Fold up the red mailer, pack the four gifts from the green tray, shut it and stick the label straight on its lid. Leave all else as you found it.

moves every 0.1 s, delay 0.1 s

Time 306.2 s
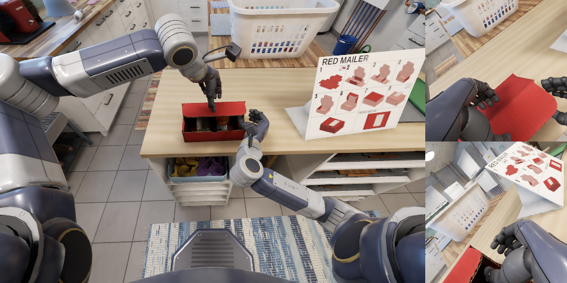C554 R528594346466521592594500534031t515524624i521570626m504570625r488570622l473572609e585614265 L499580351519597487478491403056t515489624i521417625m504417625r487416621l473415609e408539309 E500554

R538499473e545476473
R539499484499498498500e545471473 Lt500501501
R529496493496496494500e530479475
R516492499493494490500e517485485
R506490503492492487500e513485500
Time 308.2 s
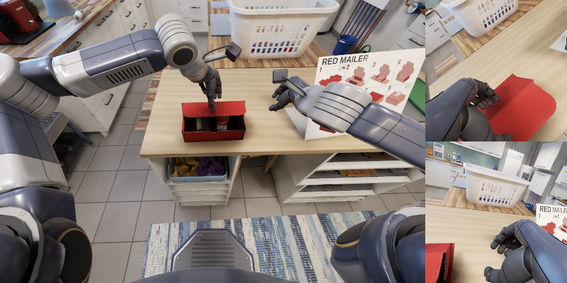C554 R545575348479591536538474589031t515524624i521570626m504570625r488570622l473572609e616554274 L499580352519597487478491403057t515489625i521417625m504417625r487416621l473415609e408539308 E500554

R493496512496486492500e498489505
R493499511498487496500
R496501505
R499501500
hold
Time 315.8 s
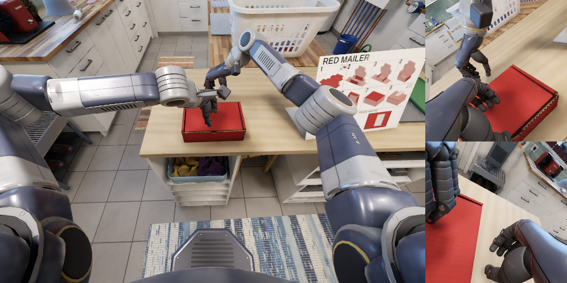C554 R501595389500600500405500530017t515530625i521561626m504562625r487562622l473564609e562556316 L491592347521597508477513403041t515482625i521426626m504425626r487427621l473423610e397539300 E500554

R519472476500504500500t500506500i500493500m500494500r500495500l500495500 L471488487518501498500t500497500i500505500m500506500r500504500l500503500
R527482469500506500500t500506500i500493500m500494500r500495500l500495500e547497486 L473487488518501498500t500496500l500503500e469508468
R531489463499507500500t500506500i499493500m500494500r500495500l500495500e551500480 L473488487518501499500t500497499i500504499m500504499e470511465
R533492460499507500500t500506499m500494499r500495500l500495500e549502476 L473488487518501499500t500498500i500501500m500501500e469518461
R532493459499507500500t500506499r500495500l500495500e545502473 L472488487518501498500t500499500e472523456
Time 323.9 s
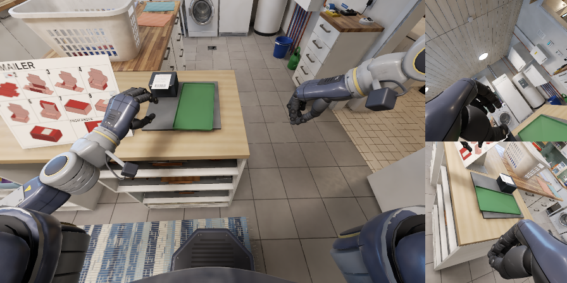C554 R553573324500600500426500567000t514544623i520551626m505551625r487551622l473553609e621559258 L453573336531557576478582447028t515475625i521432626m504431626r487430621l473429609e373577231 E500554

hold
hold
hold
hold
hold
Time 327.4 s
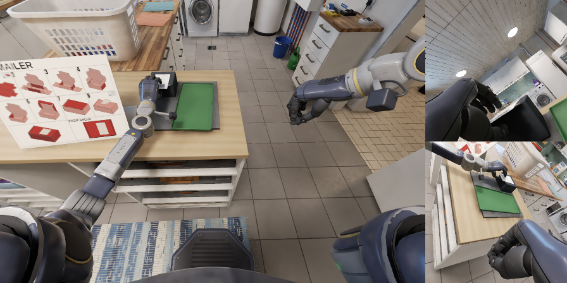C554 R553573323500600500426500567000t514544623i520551626m505551625r487551622l473553609e621559258 L437603403498550587500587450028t515475625i521432626m504431626r487431621l473429609e406611274 E500554

Lt500494500i500505500m500506500r500505500l500505500
hold
Li500506500m500506500r500505500l500505500
Lt500495500i500506500m500506500r500505500l500505500
Lt500495500i500506500m500506500r500505500l500505500
Lt500495500i500506500m500506500r500505500l500505500
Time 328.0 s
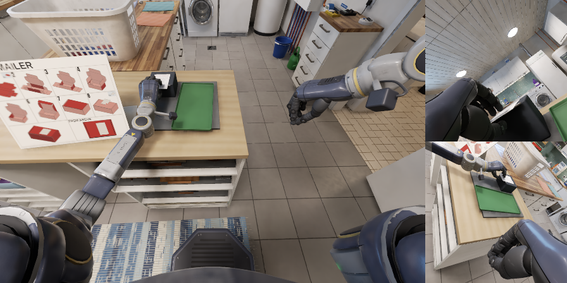C554 R553573323500600500426500567000t514544623i520551626m505551625r487551622l473553609e621559258 L437603403498550587500587450010t515466625i521441626m504442626r487439621l473437609e406611274 E500554

Lt500495500i500506500m500506500r500505500l500505500
Lt500495500i500506500m500506500r500505500l500505500
Lt499495499i500506499m500506499r500505500l500505500
Lt500497500i500503500m500502499r500506500l500506500
Lt501491497i500505498m500504498r500508500l500508500
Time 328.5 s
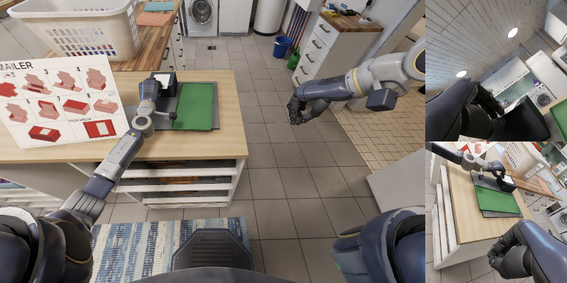C554 R553573323500600500426500567000t514544623i520551626m505551625r487551622l473553609e621559258 L437603403498550587500587450001t515463625i521446626m504446626r487447622l473445610e406611274 E500554

Lt502483493i499509496m500506496
Lt502478490i499512494m501507496
Lm501508496r501505498
L500501498t502480492r502506497
L500499496t502481492
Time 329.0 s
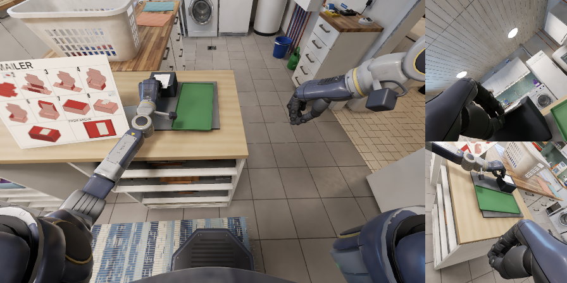C554 R553573323500600500426500567000t514544623i520551626m505551625r487551622l473553609e621559258 L437602402498550587500587450000t516459624i522448625m504447626r487449622l473451609e406611274 E500554

L500496495
L500493493
L500489489500500499500
L500488487
L500485489i498511496m500505498r500502499
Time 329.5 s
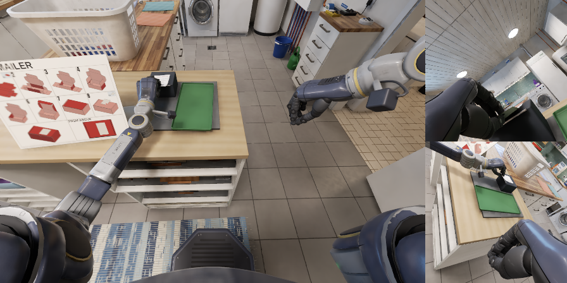C554 R553573323500600500426500567000t514544623i520551626m505551625r487551622l473553609e621559258 L438597399498550587501587450000t516458623i522448625m504449625r488454620l473451609e403610273 E500554

L500481489
L499477487
L500474484e480482501
L500468481e477478501
L500462477e476475501
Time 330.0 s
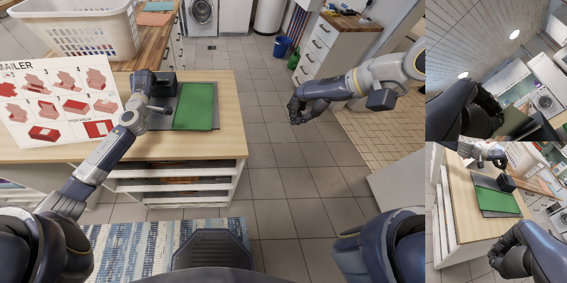C554 R553573323500600500426500567000t514544623i520551626m505551625r487551622l473553609e621559258 L438582390498550587501587450000t516458623i520448626m504449625r488454620l473451609e394602272 E500554

L503466470499502500500t501483493i500512494e476476495
L507478462499505500500e478481485
L510488457498508500500
L512495453498510500500
L514499451498511501500
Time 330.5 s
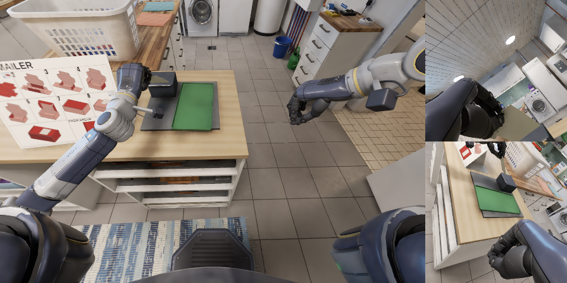C554 R553573323500600500426500567000t514544623i520551626m505551625r487551622l473553609e621559258 L443573368509552585494585448000t516458623i521448625m504448626r488454620l473451609e383594261 E500554

L515501451497512501500e483484464
L515501452497512500500e483479464
L514500452497512500500e486479462
L515500451497512500500e489478460
L515500451498512500500e491475458
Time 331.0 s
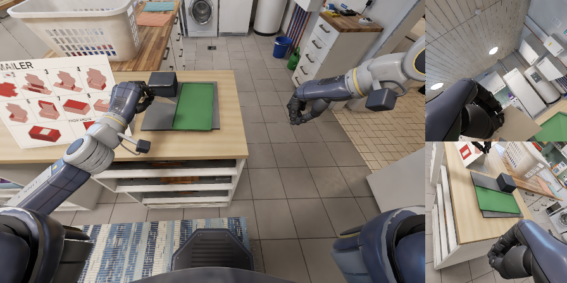C554 R553573324500600500426500567000t514544623i520551626m505551625r487551622l473553609e621559258 L451573345524556579483583447000t516458623i521448625m504448626r488454620l473451609e376586240 E500554

L511501462498509500500e495479467
L505501482499505500500
L502501496
hold
hold
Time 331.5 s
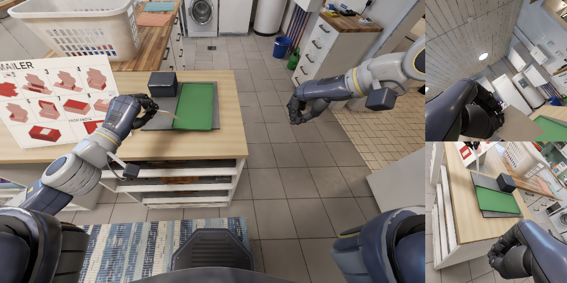C554 R553573324500600500426500567000t514544623i520551626m505551625r487551622l473553609e621559259 L454573335531557576478582447000t516458623i521448625m504448626r488454620l473451609e375582231 E500554

hold
hold
Lt500484493i499512495m501506496 B500502500
B499506500
B499511500
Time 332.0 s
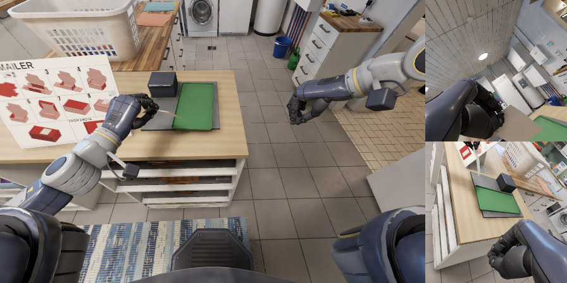C554 R553573324500600500426500567000t514544623i520551626m505551625r487551622l473553609e621559259 L454573335531557576478582447000t516458623i522448625m504448625r488454620l473451609e374581231 E500554

B499516500
B499521500
B498525500
L498501499 B497529500
B497533500
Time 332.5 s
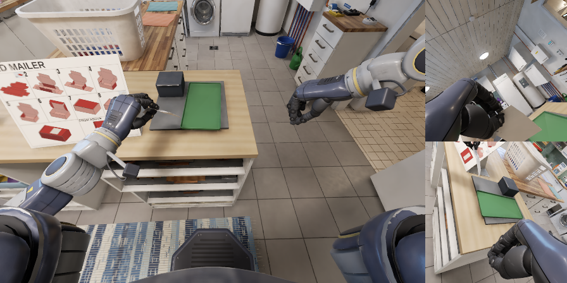C554 R553573324500600500426500567000t514544623i520551626m505551625r487551622l473553609e621559258 L454573335531557576478582447000t516458623i522448625m504448625r488454620l473451609e374581230 E500554

B497537500
B497540500
B496544500
B496548501
B496552501
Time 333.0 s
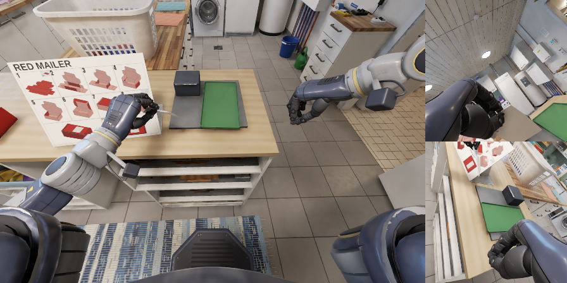C554 R553573324500600500426500567000t514544623i520551626m505551625r487551622l473553609e621559259 L454573335531557576478582447000t516458623i522448625m504448625r488454620l473451609e374581231 E500554

B495555500
B495558500
B495561500
B495563500
B495565500
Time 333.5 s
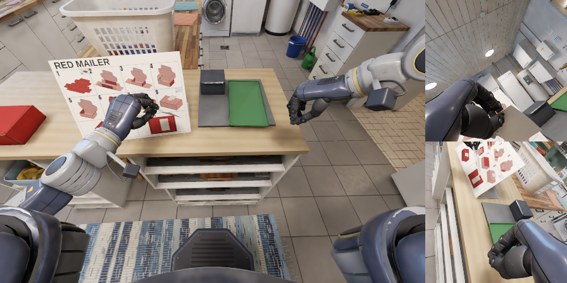C554 R553573324500600500426500567000t514544623i520551626m505551625r487551622l473553609e621559259 L454573335531557576478582447000t516458623i522448625m504448625r488454620l473451609e375581231 E500554

B494568500
B494570500
B494571500
Lt501484494m500507497 B494572501
B494573501
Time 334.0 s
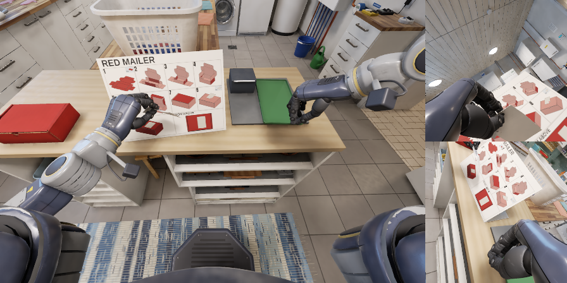C554 R553573324500600500426500567000t514544623i520551626m505551625r487551622l473553609e625559259 L454573335531557576478582447000t516458623i522448625m504448625r488454620l473451609e379581231 E500554

B494574500
B494574500
B494574500
B494574500
B494574500
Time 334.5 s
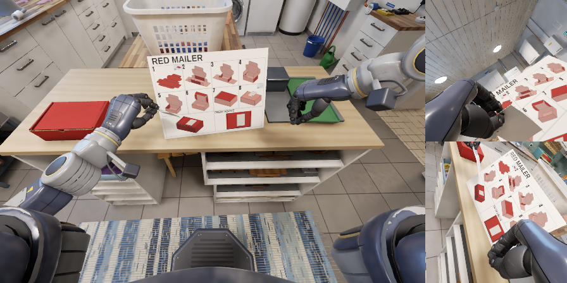C554 R553573324500600500426500567000t514544623i520551626m505551625r487551622l473553609e621559259 L454573335531557576478582447000t516458624i522448625m504448625r488454620l473451609e375581231 E500554

B494573501
B494572501
B494571500
B494569500
B494567500
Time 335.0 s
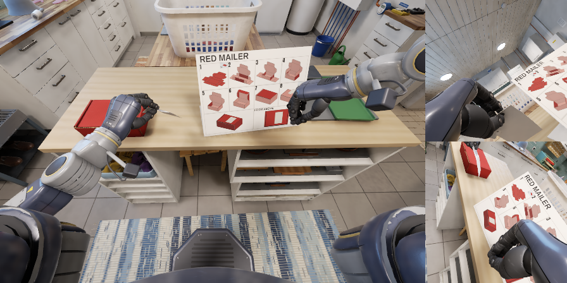C554 R553573324500600500426500567000t514544623i520551626m505551625r487551622l473553609e625559259 L454573335531557576478582447000t516458624i522448625m504448625r488454620l473451609e379581231 E500554

B494565500
B495563500
B495561500
B495558500
B495554501
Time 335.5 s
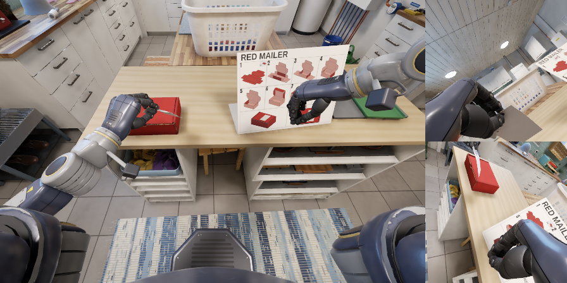C554 R553573324500600500426500567000t514544623i520551626m505551625r487551622l473553609e625559259 L454573335531557576478582447000t516458624i522448625m504448625r488454620l473451609e378581231 E500554

B496551501
B496548500
B497544500
B497540500
B497537500
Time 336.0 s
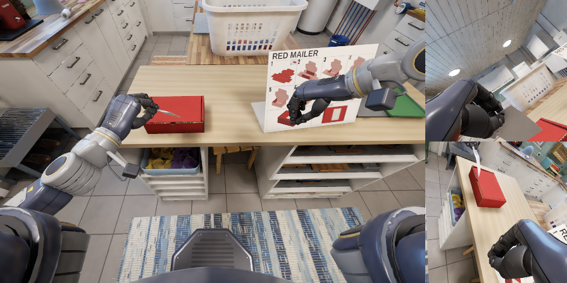C554 R553573324500600500426500567000t514544623i520551626m505551625r487551622l473553609e624559259 L454573335531557576478582447000t516458624i522448625m504448625r488454620l473451609e377581231 E500554

B497533500
Lt501485494i498513495m501507496 B498528500
B498524500
B498520500
B498515500
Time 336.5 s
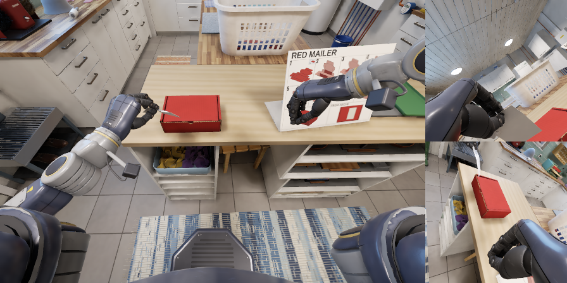C554 R553573324500600500426500567000t514544623i520551626m505551625r487551622l473553609e622559259 L454573335531557576478582447000t516458624i521448625m504448625r488454620l473451609e375581231 E500554

B499510500
B500506500
hold
hold
hold
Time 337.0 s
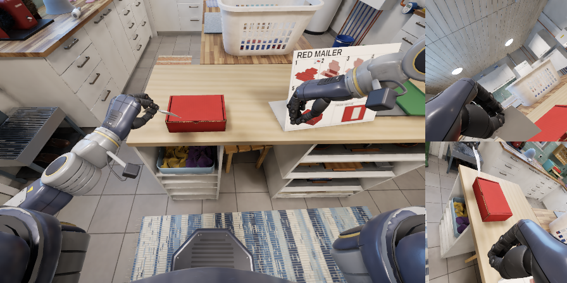C554 R553573324500600500426500567000t514544623i520551626m505551625r487551622l473553609e621559259 L454573335531557576478582447000t516458624i521448625m504448625r488454620l473451609e375581231 E500554

hold
hold
hold
hold
hold
R488505517t503512495i500491496l500501500 L514502515501494500500
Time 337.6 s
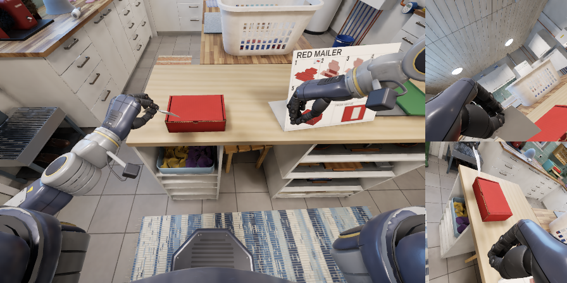C554 R553573324500600500426500567000t514544623i520551626m505551625r487551622l473553609e621559259 L454573335531557576478582447000t516458624i521448625m504448625r488454620l473451609e375581231 E500554

R475508536t502503498i500499499m499503500r500505500l499505500 L529502530503489500500
R469511546t501491501i500510501m499509501r500511500l499511500e484489547 L535504538503487499500e535549588
R469512546500499500500t500485501i500513500m500509500r501509500l500511500e481491544 L535506538502486499500e547540580
R470512542i500513501m500511501r500509500l500509500e478494542 L535506535502486500500e554531570
R470510540i500506499m500507500l500505500e475496540 L535504532503486500500e555519561
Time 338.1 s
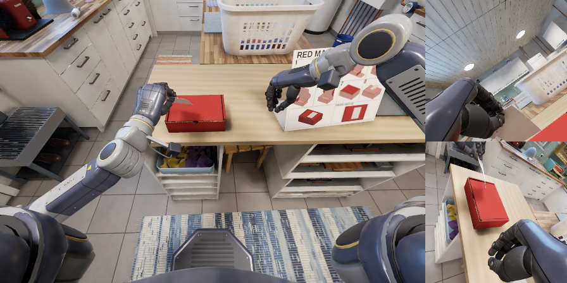C554 R540577343500600499425501566011t515534624i521561626m504559625r488561622l472564609e613555281 L469574352515555582490584446000t516458624i521448625m504448625r488454620l473451609e394603271 E500554

R470509541r500504500e472496539 L535503533504486500500e554507556
R470509543l500501500e469497537 L534505534504487499500e551499548
R469510544e466498535 L526514530503490499500e539498531
R469510543501499500500e463499533 L516522524502493500500e524501515
R469509542e460499531 L507517513e512501506
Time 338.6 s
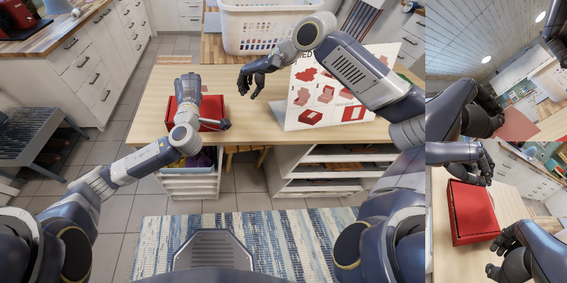C554 R522583370500600499424501565021t515529624i521565625m504565625r488565622l472567609e595553301 L485580371495551586502586449000t516458624i521448625m504448625r488454620l473451609e416605291 E500554

R471508539e460499527 L502506502501499500500
R482505524
R494502507
L500500499
hold
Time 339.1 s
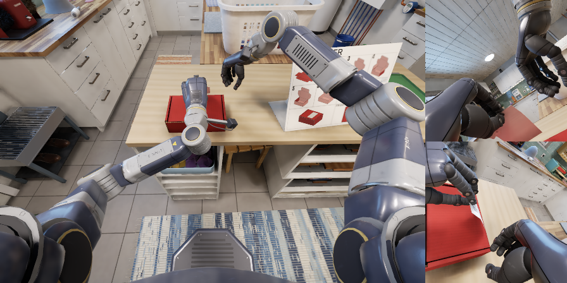C554 R515585381500600499424500565021t515529624i521565625m504565625r488565622l472567609e585553308 L486581372495550586503587450000t516458624i521448625m504448625r488454620l473451609e418605291 E500554

R500501499
Li498513494m500506497
R498501500
R498501500 L499501500
hold
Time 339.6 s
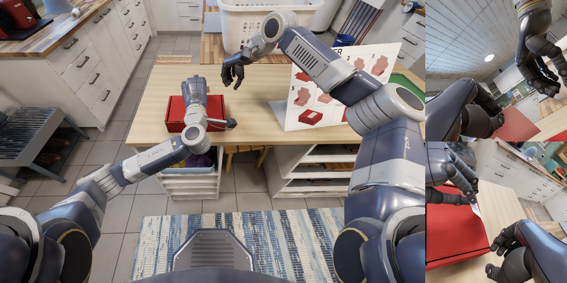C554 R514585381500600500424500565021t515529624i521565625m504565625r488565622l472567609e584553308 L486581372495550586503587450000t515458624i519448625m504449625r488454620l473451609e417605291 E500554

L499500499
hold
hold
R486510498500493500500 L500510499
R474518498500488500500 L500519499
R478514499500491500500 L499521497
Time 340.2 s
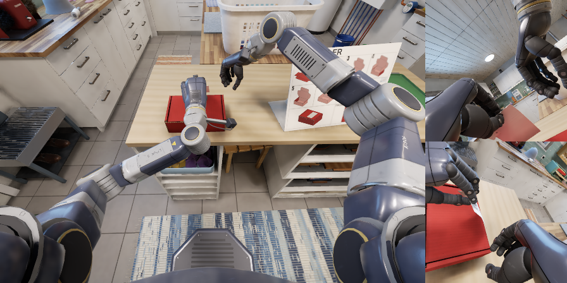C554 R509589381500600500419500558021t515529624i521565625m504565625r488565622l472567609e580556311 L485585372495550587503587450000t515458624i518448625m504449625r488454620l473451609e417607289 E500554

R492505499 L499518494
L501514491
L502513490e499503494
L501514491e498503495
L500515492
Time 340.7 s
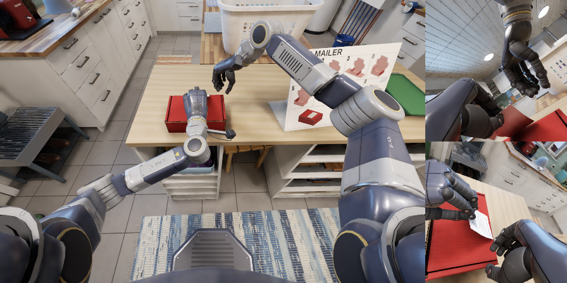C554 R507590381500600500417500556021t515529624i521565625m504565625r488565622l472567609e579557311 L486593369495550587503587450000t515458624i518448625m504449625r488454620l473451609e416610284 E500554

L500514492
L500514491t501485494m501505498
L500513492
L500512493
L500508496
